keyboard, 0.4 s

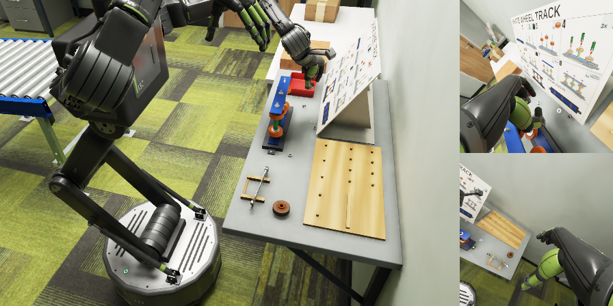R 4 318 707, 0 100 0, 96 0 -27, 96, tips 15 -12 123, 21 106 124, 4 106 125, -13 107 122, -28 104 102. L 262 645 1052, 8 100 -2, -59 3 -81, 14, tips 17 -26 107, 17 -67 108, 7 -43 74, -10 -40 66, -22 -39 59. Base. Camera 1599, -2 67 75, 100 3 0

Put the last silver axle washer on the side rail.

R> s1 L> d8 f53 w2 q14
